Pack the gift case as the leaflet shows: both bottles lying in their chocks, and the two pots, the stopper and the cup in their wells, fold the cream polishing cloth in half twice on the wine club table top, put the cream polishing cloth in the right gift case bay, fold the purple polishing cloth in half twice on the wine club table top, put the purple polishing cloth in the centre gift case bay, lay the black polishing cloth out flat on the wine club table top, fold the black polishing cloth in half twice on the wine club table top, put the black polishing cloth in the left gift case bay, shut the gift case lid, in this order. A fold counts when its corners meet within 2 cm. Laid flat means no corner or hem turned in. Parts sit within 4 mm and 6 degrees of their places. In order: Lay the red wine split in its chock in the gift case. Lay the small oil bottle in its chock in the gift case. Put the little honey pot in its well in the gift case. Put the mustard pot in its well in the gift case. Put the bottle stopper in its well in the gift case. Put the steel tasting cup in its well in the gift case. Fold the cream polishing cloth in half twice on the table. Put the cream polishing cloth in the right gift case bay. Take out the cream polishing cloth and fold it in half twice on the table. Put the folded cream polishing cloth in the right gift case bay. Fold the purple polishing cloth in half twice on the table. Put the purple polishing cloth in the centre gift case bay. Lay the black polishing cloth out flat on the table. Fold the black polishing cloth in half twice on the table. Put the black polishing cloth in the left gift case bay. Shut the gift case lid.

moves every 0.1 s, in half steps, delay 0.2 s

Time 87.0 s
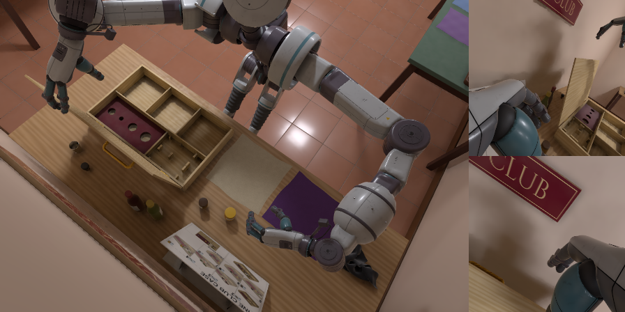C566 R401695382500600500441500419119t521486652i530630654m506630655e380717481 L543756308474559576595501531060t521482653i530402655m506402654e654710359

L458494506497506500500e471490484
L457492506498506497500e471488484
L459492508498506497500e472486486
L461492508498504497500e472484486
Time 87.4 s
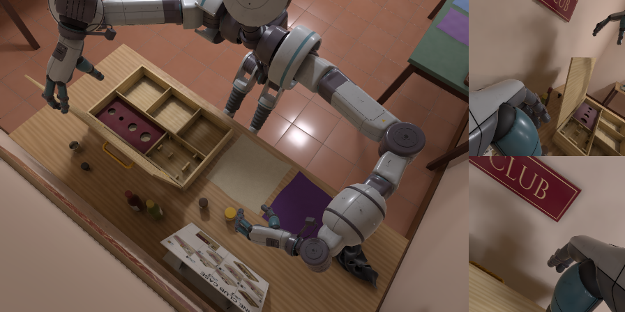C566 R401695382500600500441500419119t521486652i530630654m506630655e380716481 L534754310479561576596501526060t521482653i530402655m506402654e647708355

L462486505496504498500e475480489
L464490509495506496500e472480488
L466492507495506496500e472482488
L467488506495504496500e474478492
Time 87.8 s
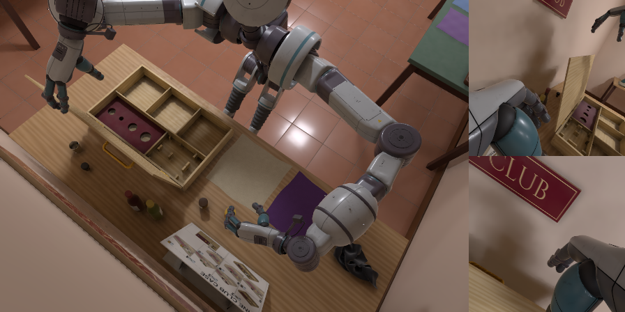C566 R401695382500600500441500419119t521486652i530630654m506630655e380716481 L526753311483563576597499523060t521482653i530402655m506402654e641704352

L470490507496504498500e475478493
L473490507498504497500e475478493
L475486506495504496500e476476495
L475492506495504496500e476478495
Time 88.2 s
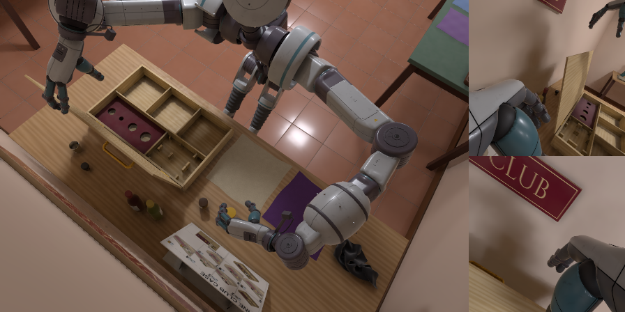C566 R401695382500600500441500419119t521486652i530630654m506630655e380717481 L520751313487566574598497519060t521482653i530402655m506402654e636700350

L477492506495502496500e480482497
L478486504495502496500e482476499
L484494505496502495500e480482497
L482486503496502498500e482480499
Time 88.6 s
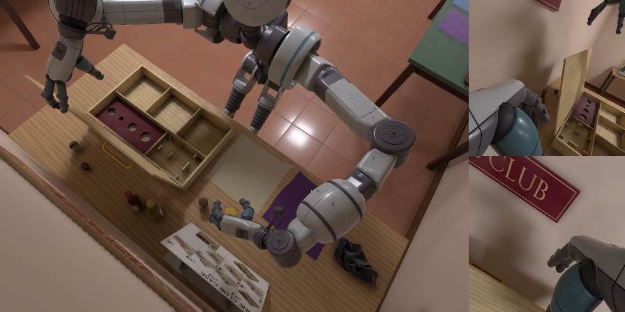C566 R401695382500600500441500419119t521486652i530630654m506630655e380716481 L515748314491569572598495517060t521482653i530402655m506402654e631695349

L484490505495502496500e482480499
L486492505e484482499
L488492504498502497500e486484501
L490494503498502497500e486486501
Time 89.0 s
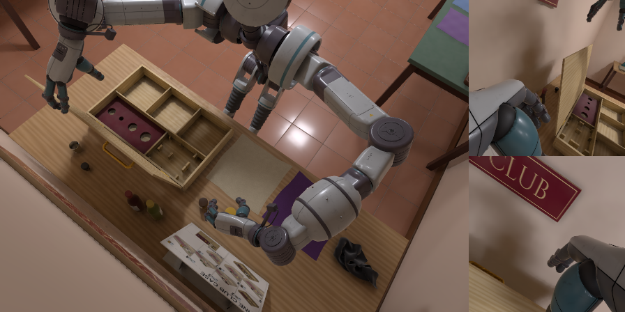C566 R401695382500600500441500419119t521486652i530630654m506630655e380716481 L512747314494571570598493516060t521482653i530402655m506402654e627692348

L491496501498502497500e487490499
L491490501496502498500e491490501
L491494501
L494496502499500498500
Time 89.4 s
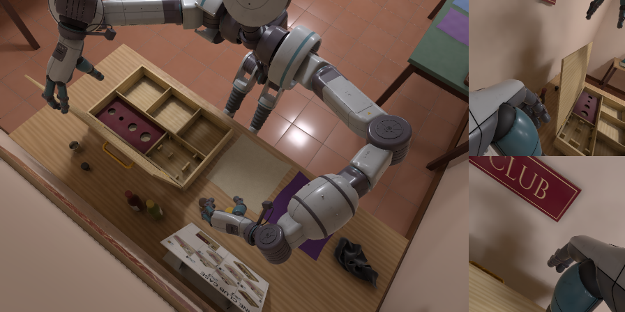C566 R401695382500600500441500419119t521486652i530630654m506630655e380716481 L510745315496572569598491515060t521482653i530402655m506402654e624689348

L496494501499500498500
hold
L498500501
L497498500
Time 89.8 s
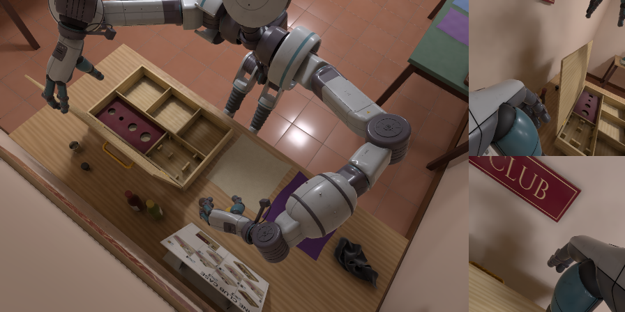C566 R401695382500600500441500419119t521486652i530630654m506630655e380717481 L509744315498573568598490514060t521482653i530402655m506402654e623687348

hold
L500500500
hold
hold
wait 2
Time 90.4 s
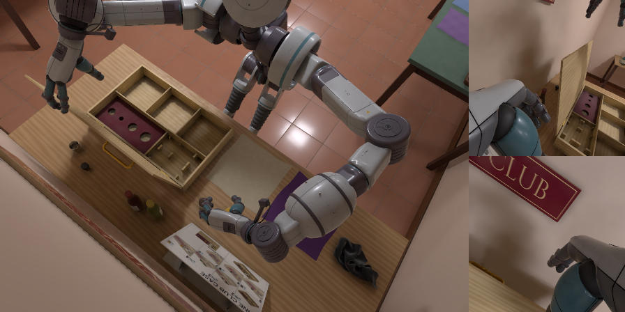C566 R401695382500600500441500419119t521486652i530630654m506630655e380717481 L508744315498573568598490514060t521482653i530402655m506402654e623687348

hold
L497500500
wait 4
L503500500497500500500
L506498498
L510496497
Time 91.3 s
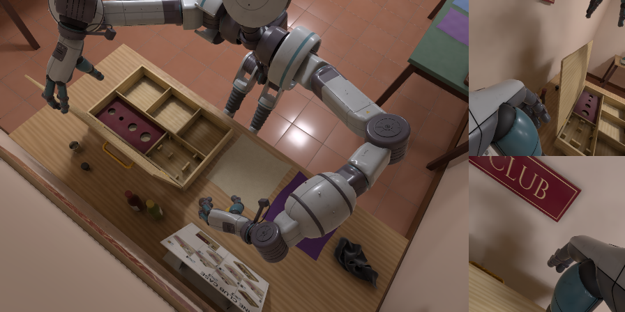C566 R401695382500600500441500419119t521486652i530630654m506630655e380717481 L508744315498573568598490514060t521482653i530402655m506402654e623687348

L518496497499498498500
L525494494499496498500
L530492493499496498500
L534492493499496498500
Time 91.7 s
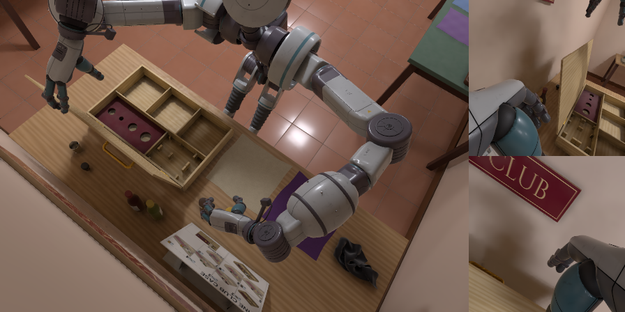C566 R401695382500600500441500419119t521486652i530630654m506630655e380717481 L510744315498574567598489515060t521482653i530402655m506402654e624687349

L539490492499496498500e529496516
L546488492498494497500e533494518
L549488492498494497500e537496520
L554490493496494498500e541502522
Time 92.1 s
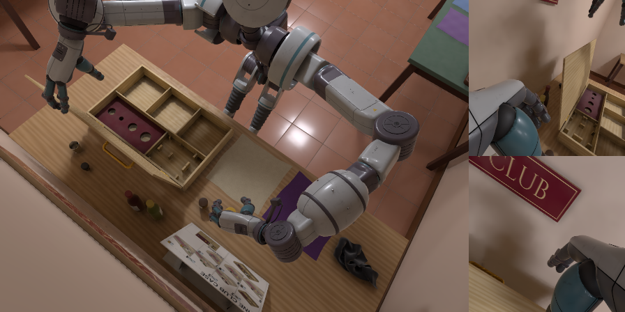C566 R401695382500600500441500419119t521486652i530630654m506630655e380717481 L517742313496575566598489518060t521482653i530402655m506402654e630687352

L557492493499494498500e542504524
L560492494499494498500e543508525
L561490495499494498500e546508526
L563496499498494497500e546514526
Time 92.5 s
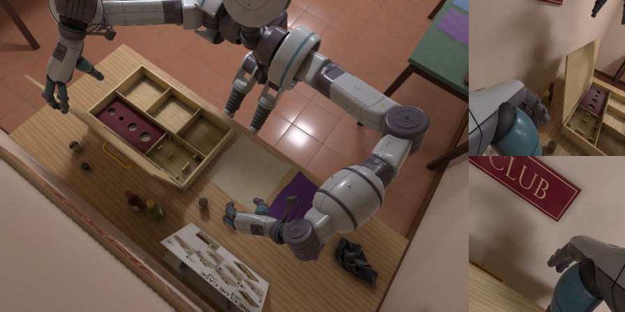C566 R401695382500600500441500419119t521486652i530630654m506630655e380717481 L528740312494576565596488523060t521482653i530402655m506402654e639687356

L563494499499494498500e547514528
L564502500500494497500e547520528
L561502503502494499500e547522528
L558506505500494500500e547528528
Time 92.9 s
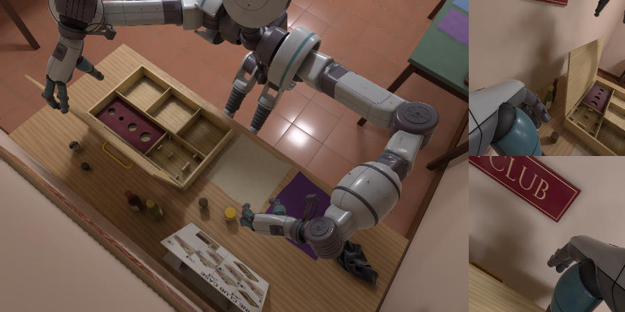C566 R401695382500600500441500419119t521486652i530630654m506630655e380717481 L540739311492577564595487528060t521482653i530402655m506402654e648690362

L556510506500494500500e544534527
L553512508502494499500e543536525
L550516511503496500500e538540522
L543516511503498500500e535542521
